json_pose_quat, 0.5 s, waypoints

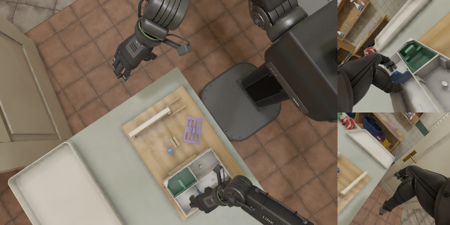R 479 -280 356, 0 0 -100, 100 0 0, 81, tips 13 -10 103, 18 89 104, 3 90 105, -11 90 102, -24 88 86. L 543 149 77, 3 2 -100, -100 0 -3, 42, tips 13 -12 105, 20 -66 105, 6 -67 105, -8 -34 55, -18 -32 49. Base. Camera 517 -92 963, -6 -7 -100, -82 57 0
{"right": {"position": [0.479, -0.280, 0.356], "rotation": [0.001, -0.707, -0.707, 0.000], "gripper": 0.081, "thumb": [0.013, -0.010, 0.103], "index": [0.018, 0.089, 0.104], "middle": [0.003, 0.090, 0.105], "ring": [-0.011, 0.090, 0.102], "little": [-0.024, 0.088, 0.086]}, "left": {"position": [0.543, 0.149, 0.077], "rotation": [0.020, -0.705, 0.709, -0.003], "gripper": 0.042, "thumb": [0.013, -0.012, 0.105], "index": [0.020, -0.066, 0.105], "middle": [0.006, -0.067, 0.105], "ring": [-0.008, -0.034, 0.055], "little": [-0.018, -0.032, 0.049]}, "base": [0.000, 0.000, 0.000]}

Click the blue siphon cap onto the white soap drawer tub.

{"left": {"position": [0.543, 0.128, 0.115], "rotation": [0.018, -0.706, 0.708, -0.004], "ring": [-0.008, -0.034, 0.056]}}
